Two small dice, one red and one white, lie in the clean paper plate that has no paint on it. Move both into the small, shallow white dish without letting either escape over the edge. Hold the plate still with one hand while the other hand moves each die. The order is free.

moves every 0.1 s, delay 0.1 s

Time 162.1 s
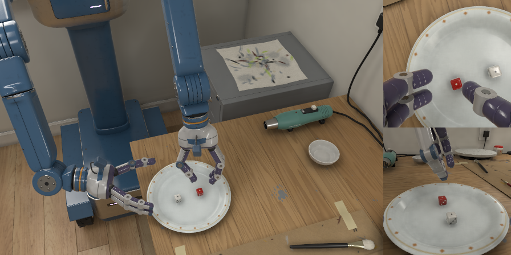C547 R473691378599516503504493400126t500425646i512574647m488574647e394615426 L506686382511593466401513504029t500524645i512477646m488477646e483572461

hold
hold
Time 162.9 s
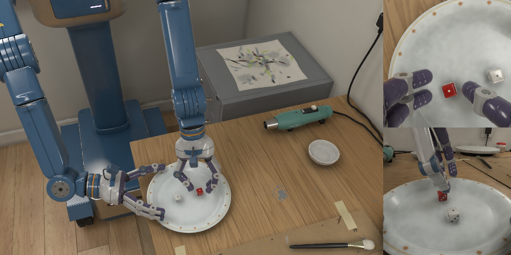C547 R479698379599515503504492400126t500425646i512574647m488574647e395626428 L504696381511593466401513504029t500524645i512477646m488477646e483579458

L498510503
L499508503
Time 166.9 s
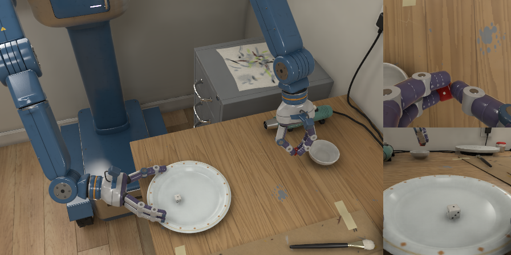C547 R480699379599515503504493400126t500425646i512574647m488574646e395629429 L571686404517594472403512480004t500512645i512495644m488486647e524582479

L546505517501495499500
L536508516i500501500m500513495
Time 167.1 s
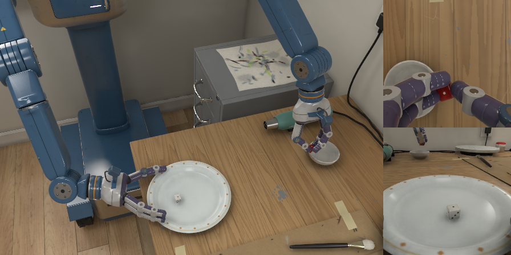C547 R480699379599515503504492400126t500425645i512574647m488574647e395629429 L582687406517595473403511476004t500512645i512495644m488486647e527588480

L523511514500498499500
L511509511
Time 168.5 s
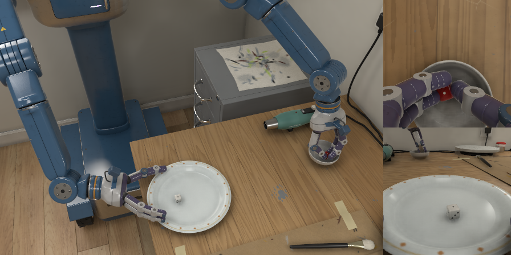C547 R480699379599515503504492400126t500425645i512574647m488574647e395629429 L594699410518595474404511474004t500512645i512496644m488486647e529607478

L496497507
Lt500496499m500507498
Lt500501500m500501500
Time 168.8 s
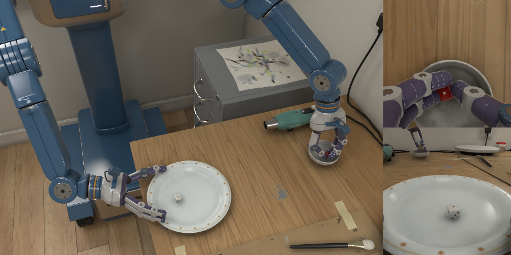C547 R480699379599515503504493400126t500425646i512574647m488574647e395629429 L594699410519595474404511474004t500512645i512496644m488486647e529607478

Lt500502500i500498500m500498500
Lt500504499i500495500m500496499
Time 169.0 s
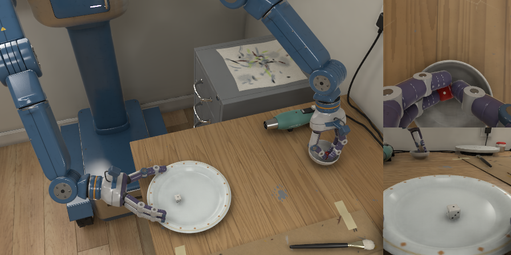C547 R480699379599515503504493400126t500425646i512574647m488574647e395629429 L594699410519595474404511473005t500513645i512496644m488485647e529607478

hold
Lt500502500m500497500
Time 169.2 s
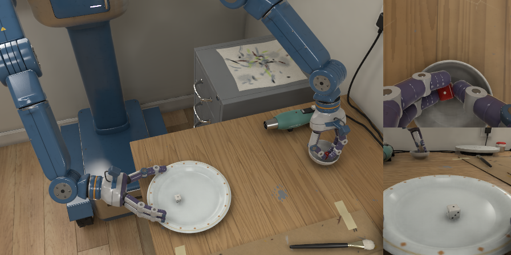C547 R480699379599515503504493400126t500425646i512574647m488574647e395629429 L594699410519595474404511473008t500514645i512494644m488484647e529607478

Lt500501501i500494502m500500501
Lt500501501i500493502m500501500
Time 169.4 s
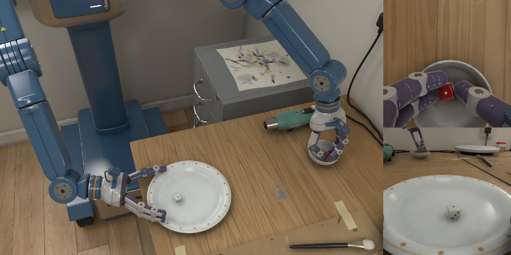C547 R480699379599515503504493400126t500425646i512574647m488574647e395629429 L594699410519595474404511473012t500516644i512492644m488482647e529607478

L496493507t500501501i500493502
L497486507
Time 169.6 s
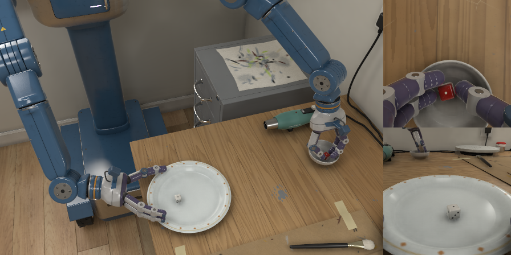C547 R480699379599515503504493400126t500425646i512574647m488574647e395629429 L594699410519595474404511473015t500517645i512488645m488482647e529607478

L495476506t500501500
L489466504
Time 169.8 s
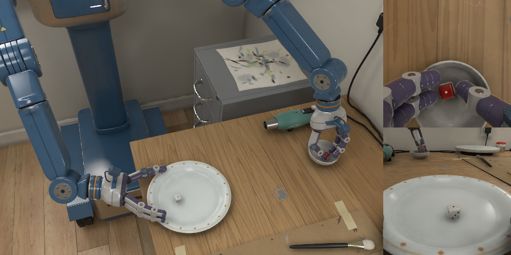C547 R480699379599515503504493400126t500425646i512574647m488574647e395629429 L594697409519595474404511474017t500517646i512485646m488483647e529605479

L476465499500500499500i500499501
L460475494501502499500
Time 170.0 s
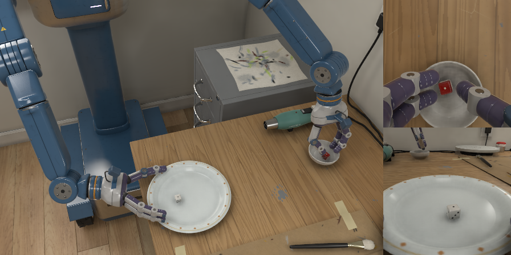C547 R480699379599515503504493400126t500425646i512574647m488574647e395629429 L592690409519595473404511474017t500518645i512484646m488483647e530597480

L451486489501504500500
L449494486501504500500
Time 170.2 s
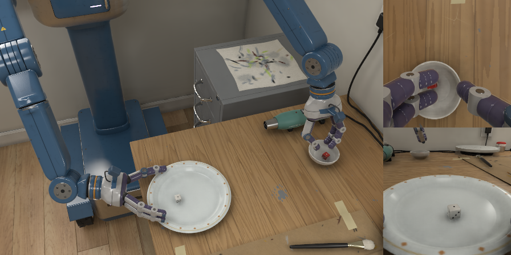C547 R480699379599515503504493400126t500426646i512574647m488575646e395629429 L584685407519594473404512475018t500518645i512483647m488483647e528588481

L449498486501504500500
L448500487501505500500
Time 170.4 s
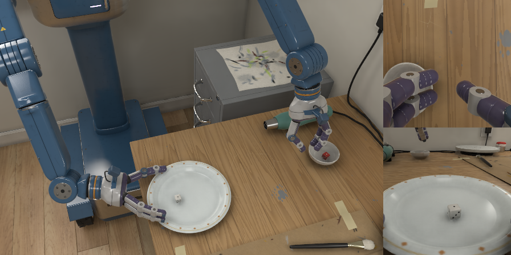C547 R480699379599515503504493400126t500426646i512574647m488575646e395630429 L573683403518594472403512479018t500518645i512483647m488483647e524582480

Rt500499500 L447500487500505500500
L449499486500505501500
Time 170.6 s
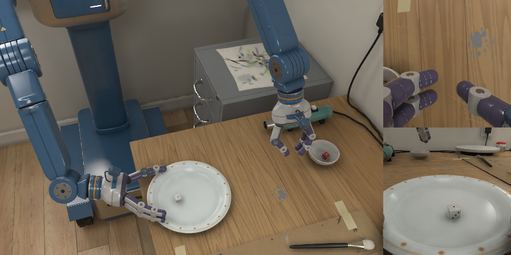C547 R480699379599515503504493400126t500425646i512574647m488574646e395629429 L562683400517595472402513482018t500518645i512483647m488483647e519578477

L448499485500505501500
L449498484500505501500
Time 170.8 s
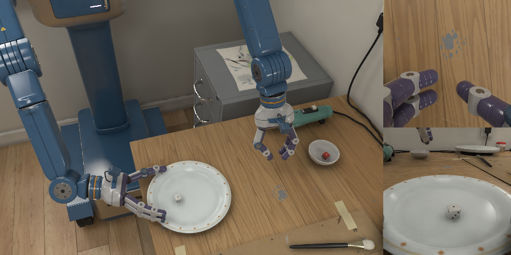C547 R480699379599515503504493400126t500425646i512574647m488574647e395629429 L551683397516594472402513486018t500518645i512483647m488483647e514575474

L450498484500505500500
L451497484500505500500
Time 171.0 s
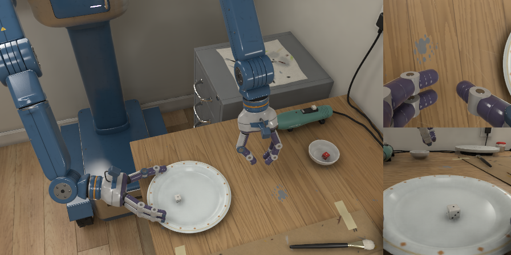C547 R480699379599515503504493400126t500425646i512574647m488574647e395629429 L540683393515595471401512490018t500518645i512483647m488483647e507573470

Rt500500499 L449497484499505501500
L448498483499506501500
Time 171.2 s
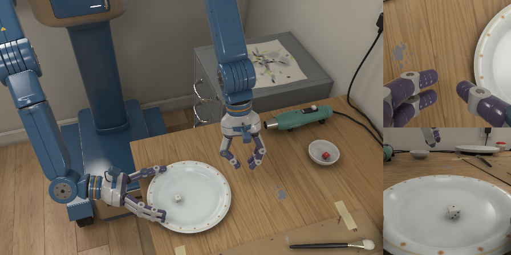C547 R480699379599515503504493400126t500425646i512574647m488574647e395629429 L530683389514595471401513493018t500518645i512483647m488483647e500572467

L446499482500506501500
L446499482500505501500
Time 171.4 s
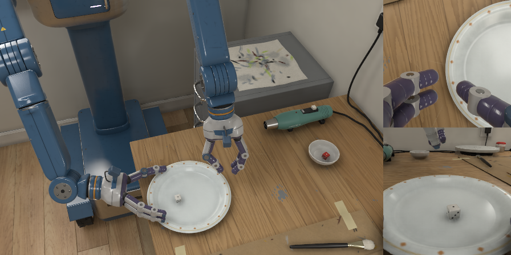C547 R480699379599515503504493400126t500425645i512574647m488574647e395629429 L519682385513594470401513497018t500518645i512483647m488483647e492571464

L445500483500505501500
Rt500501500 L446504485500504501500
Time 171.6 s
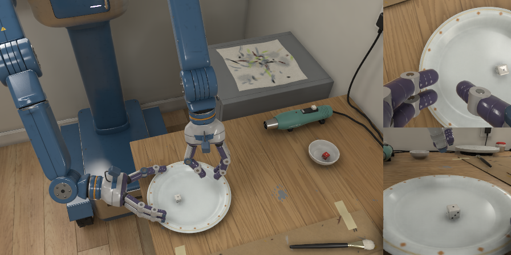C547 R480699379599515503504492400126t500425645i512574647m488574647e395629429 L507682382512595470401513501018t500518645i512483647m488483647e484571461

Rt500501501 L457512489499503501500
L476519494
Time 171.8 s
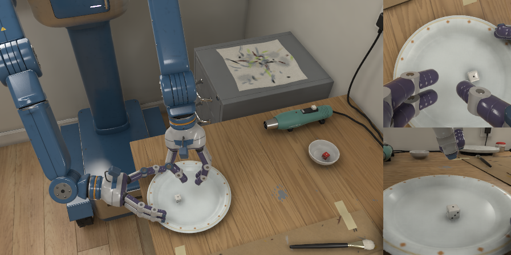C547 R480699379599515503504492400126t500425645i512574647m488574647e395629429 L496683378511595470401513504018t500518645i512483647m488483647e475573459

L491518498
L497509501
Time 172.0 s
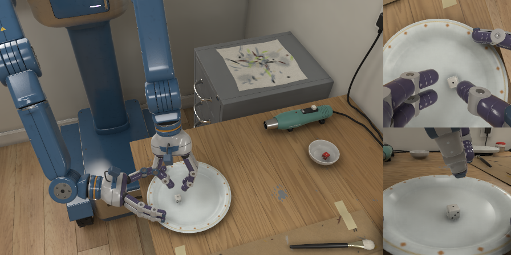C547 R480699379599515503504492400126t500425645i512574647m488574647e395629429 L490687377511594469401513505018t500518645i512483647m488483647e472576457

hold
hold
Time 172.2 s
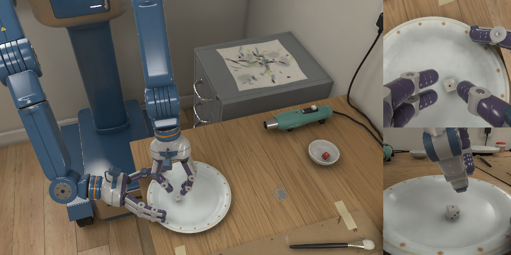C547 R480699378599515503504492400126t500424645i512574647m488574647e395629429 L490690376510594469401512505018t500518645i512483647m488483647e472578457

hold
L499509501t500506500i500494500m500494500
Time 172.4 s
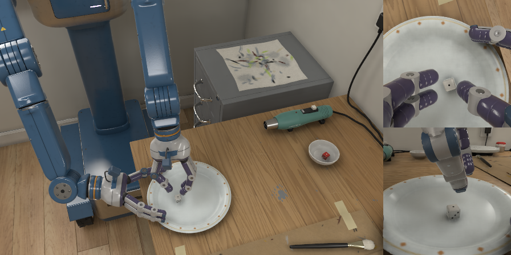C547 R480699379599515503504492400126t500425646i512574647m488574647e395629429 L490690376510594469401512505018t500518645i512483647m488483647e472577457

L499518501
L499522502
